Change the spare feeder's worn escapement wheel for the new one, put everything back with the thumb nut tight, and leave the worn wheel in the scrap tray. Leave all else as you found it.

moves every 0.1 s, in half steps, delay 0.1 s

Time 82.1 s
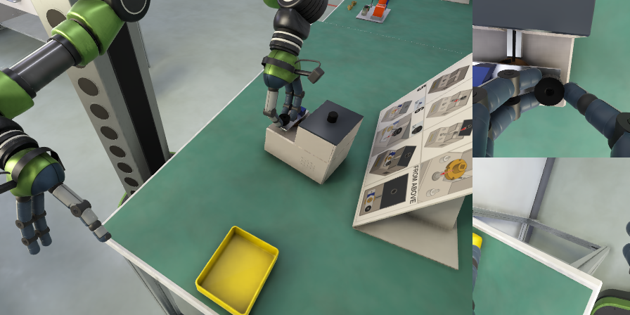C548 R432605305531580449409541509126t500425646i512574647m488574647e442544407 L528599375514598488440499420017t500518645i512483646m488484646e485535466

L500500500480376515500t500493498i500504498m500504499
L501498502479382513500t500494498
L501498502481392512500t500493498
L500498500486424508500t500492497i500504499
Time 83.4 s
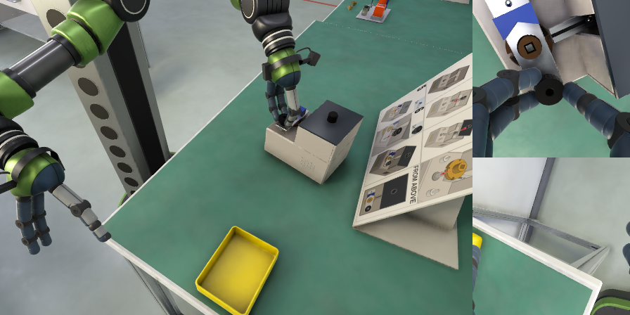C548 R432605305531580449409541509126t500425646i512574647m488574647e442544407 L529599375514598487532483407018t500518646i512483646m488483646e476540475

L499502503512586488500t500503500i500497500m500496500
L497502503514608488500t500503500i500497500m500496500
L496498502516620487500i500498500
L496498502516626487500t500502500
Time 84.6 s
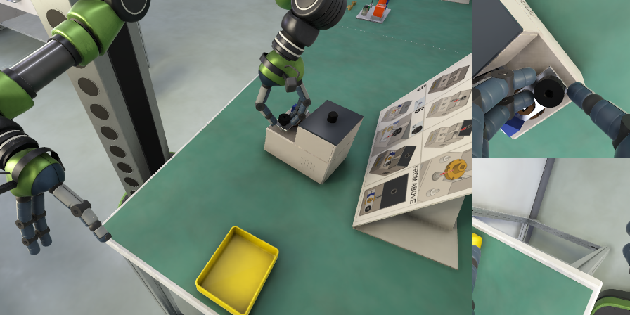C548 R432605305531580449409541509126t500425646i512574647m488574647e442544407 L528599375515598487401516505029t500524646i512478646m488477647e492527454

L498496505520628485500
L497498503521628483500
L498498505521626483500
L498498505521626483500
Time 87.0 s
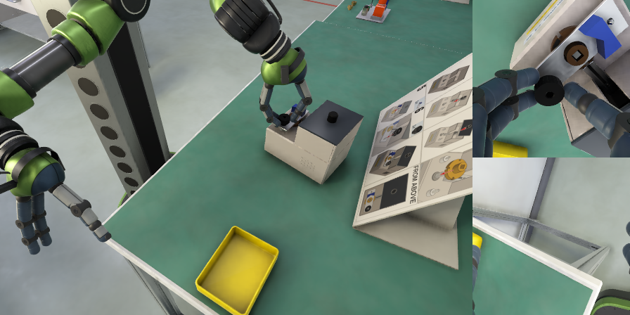C548 R432605305531580449409541509126t500425646i512574647m488574647e442544407 L529599375514598487599485497020t500519646i512481647m488482647e475536464

L499500503489416511500t500494498i500503499m500505498
L499498503484390513500t500491497i500504498m500508498
L497498503483376516500t500491497i500505498
L497498503483374516500m500508497
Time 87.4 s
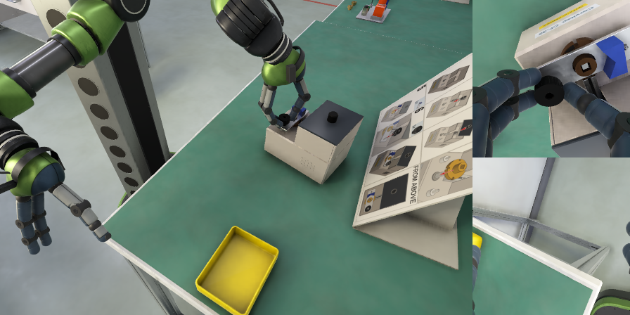C548 R432605305531580449409541509126t500425646i512574647m488574647e442544407 L529599375514598487592492538018t500518645i512483646m488482647e477533457

L497498503484372518500
L496496502484372518500
L496496502484372518500i500505498
L496496502484372518500
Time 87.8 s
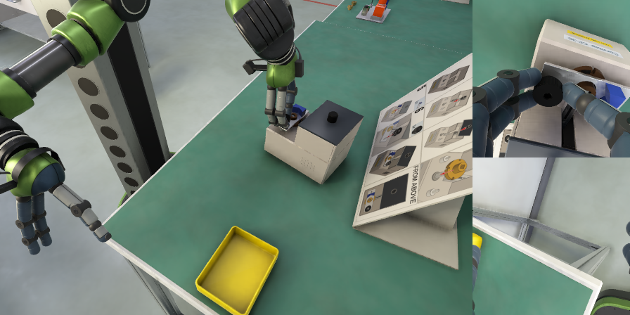C548 R432605305531580449409541509126t500425646i512574647m488574647e442544407 L529599376514598487542506591017t500517645i512483646m488482647e483524446

L498496501482372519500
L498496501481372517500
L497498499481372517500
L497498499479372517500
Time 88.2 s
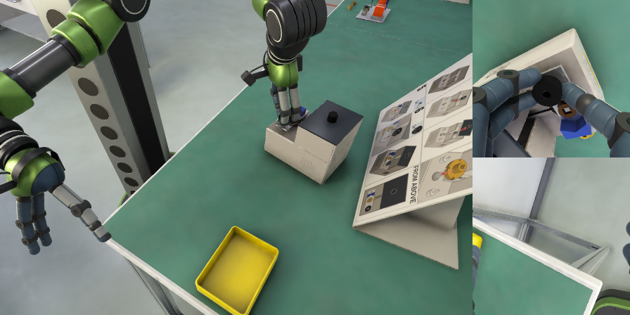C548 R432605305531580449409541509126t500425646i512574647m488574647e442544407 L528599376515598488468517593017t500516644i512483646m488482647e490518442

L499498498479372517500
L500498500479372517500
L500498500479372517500
L500498500479372517500
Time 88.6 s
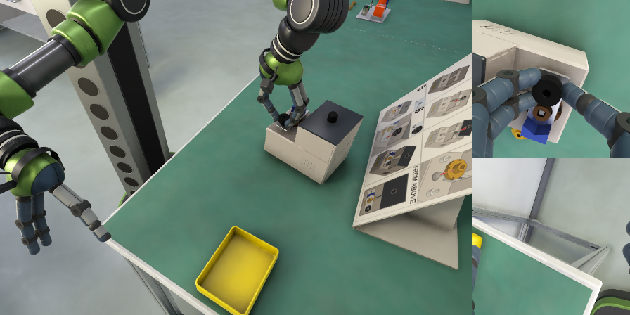C548 R432605305531580449409541509126t500425646i512574647m488574647e442544407 L528599375515598488412518544017t500517644i512483646m488482647e493521447

L500498500479372517500
L500498500478372516500
L500498500478370516500
L501498502478370516500
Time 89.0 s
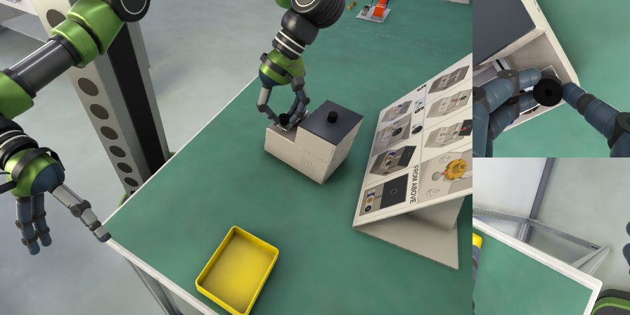C548 R432605305531580449409541509126t500425646i512574647m488574647e442544407 L528599375514598489405510470017t500517645i512483646m488483646e490530458

L501498502478370516500
L501500502478372516500
L501500502480372515500
L501498502479376513500
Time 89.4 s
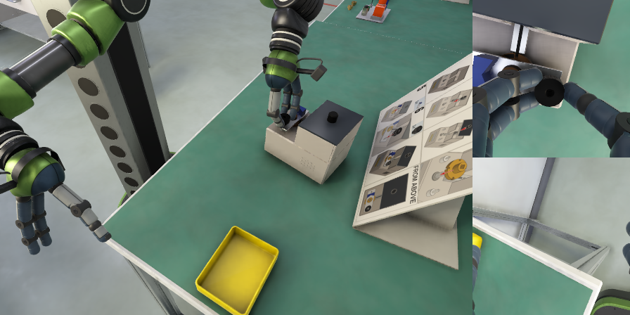C548 R432605305531580449409541509126t500425646i512574647m488574647e442544407 L528599375514598489452497412017t500518645i512484646m488483646e483537469

L501498502479384513500
L500498500480400510500
L500498500487434505500i500503499m500505499
L499498498492468501500
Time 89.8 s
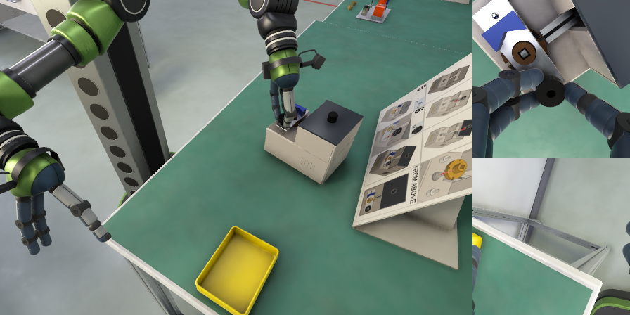C548 R432605305531580449409541509126t500425646i512574647m488574647e442544407 L529599375513599489520486403017t500519646i512485645m488484645e477540474

hold
L498498501
hold
hold
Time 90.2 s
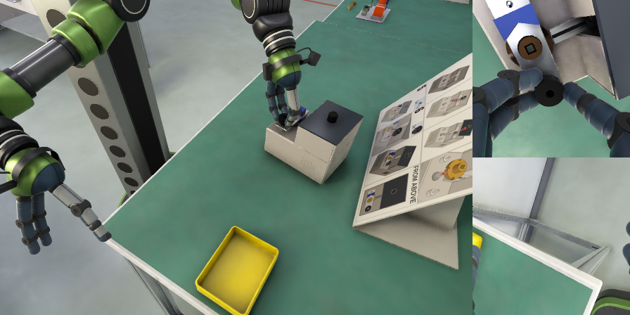C548 R432605305531580449409541509126t500425646i512574647m488574647e442544407 L529599375514598487534483407018t500518646i512484645m488483646e476540475

L498500501501516497500t500494498i500502500m500504500
L498500501506530498500t500499500i500501500m500501500
L498500501510540504500t500501500i500499500m500499500
L499500498515538511500t500502500i500498500m500498500
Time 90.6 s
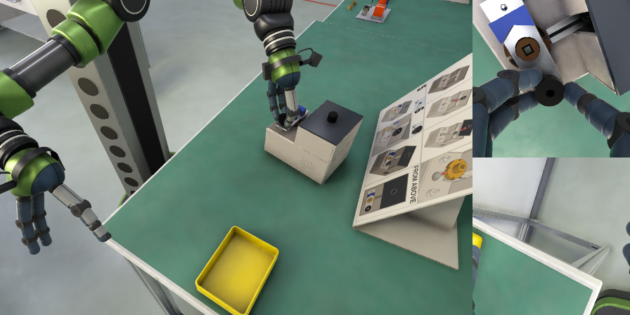C548 R432605305531580449409541509126t500425646i512574647m488574647e442544407 L529599375513598488524485404019t500519646i512483646m488483646e476540474

L501498497520536517500t500503500i500497500m500497500
L501498497521540519500
L502498499517566515500
L499498503509596507500
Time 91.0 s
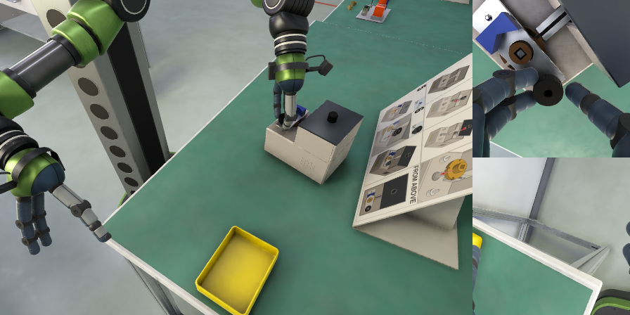C548 R432605305531580449409541509126t500425646i512574647m488574647e442544407 L529599374502600498501498400025t500522646i512480646m488480646e482537468

L497498503503620503500
L497496503498628501500t500501499
L497496503499630503500
L497496503499630503500i500499501m500499501
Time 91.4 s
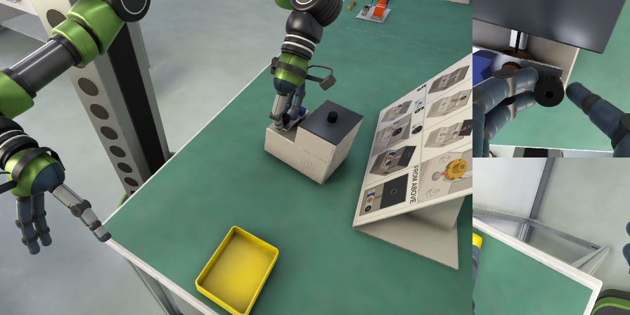C548 R432605305531580449409541509126t500425646i512574647m488574647e442544407 L528599375501600500438501422026t500523646i512480646m488480646e490531460

L497496503501630502500
L497496503501622502500i500499501
L497496503501586502500
L497496503501546502500
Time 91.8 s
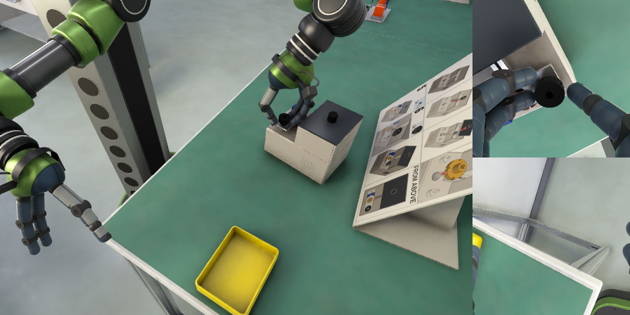C548 R432605305531580449409541509126t500425646i512574647m488574647e442544407 L528599375500600500401500484027t500523645i512479647m488479647e498519448

hold
hold
hold
L499498503499494498500t500497500i500504500m500505500
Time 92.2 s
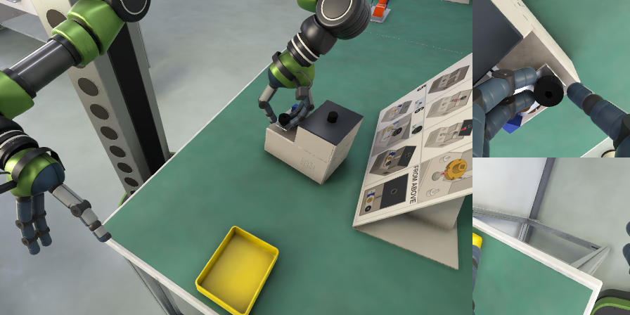C548 R432605305531580449409541509126t500425646i512574647m488574647e442544407 L528599375499600500400499497027t500523645i512479647m488479647e501514443

L499498503499488498500t500496500i500505500
L497498503500480500500t500496500i500505500m500506500
L499498503500466500500t500496501i500505500m500501500
L499500503500434500500t500501500i500501500m500502499
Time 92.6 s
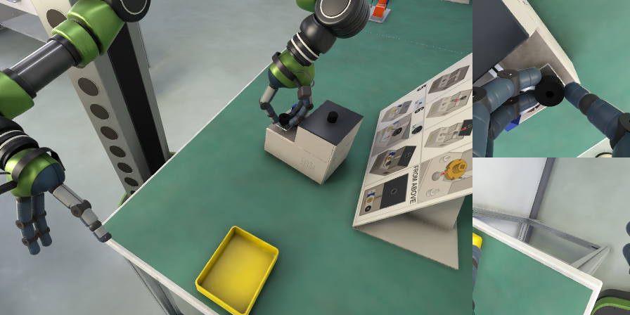C548 R432605305531580449409541509126t500425646i512574647m488574647e442544407 L528599375500600500401500489020t500520645i512483647m488482647e500515445

L499500503499400498500t500498499i500503499m500505498
L499500503500376500500t500494497i500504498m500507497
L497498503498366501500t500491497i500505498m500508498
L498498501498364501500
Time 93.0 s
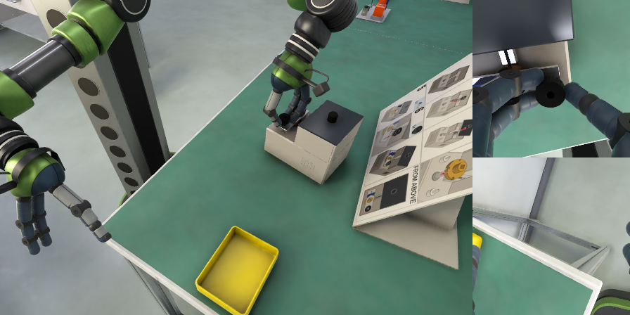C548 R432605305531580449409541509126t500425646i512574647m488574647e442544407 L529599375500600501423501437018t500519645i512485646m488483646e495525454

L498496501497364499500
L498496501499366498500
L498498501498372496500
L499498498497408497500
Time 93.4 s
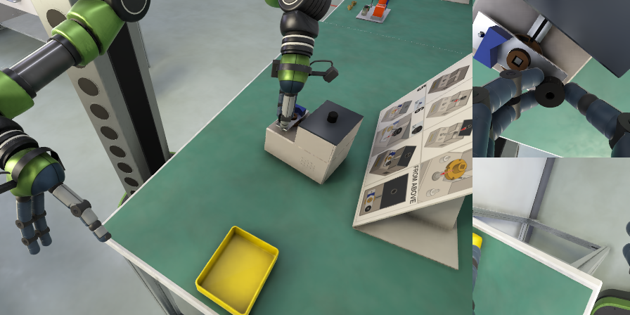C548 R432605305531580449409541509126t500425646i512574647m488574647e442544407 L529599375499600501491501400017t500519645i512485646m488483647e486534464

L499498498497450497500
hold
L498498501
hold
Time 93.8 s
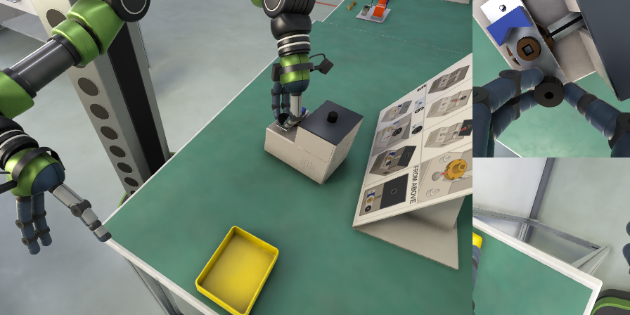C548 R432605305531580449409541509126t500425646i512574647m488574647e442544407 L529599374499600500522500403017t500518645i512484646m488483647e482536466

Lt500492497i500506498m500509497
Lt500491496i500508497m500510496
L498496501500500500500t500490496
Lm500511496
L499494503t500491497
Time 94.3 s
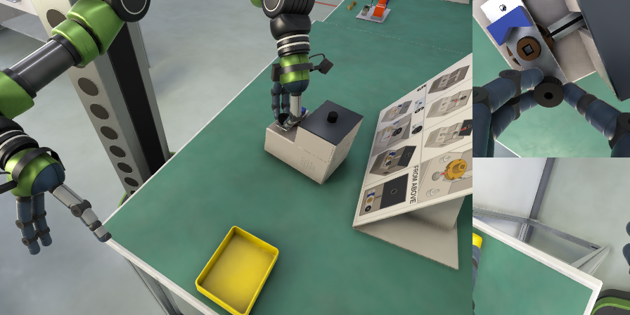C548 R432605305531580449409541509126t500425646i512574647m488574647e442544407 L529599374500600500522500403017t500517644i512484646m488483647e482536466

L499492503
L498490501
L499490503t500494498i500505498m500508497
L499488503
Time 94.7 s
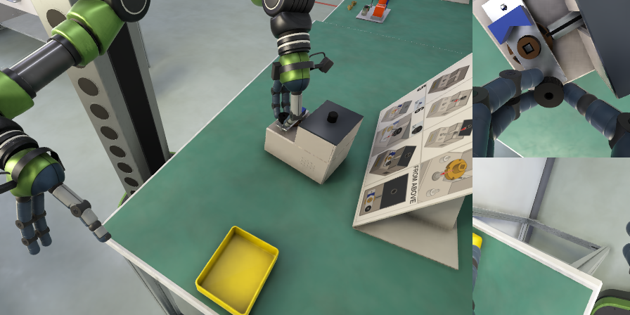C548 R432605305531580449409541509126t500425646i512574647m488574647e442544407 L529598374500600500523500403017t500518644i512485646m488483647e482536466

hold
L499494503i500504499
hold
hold
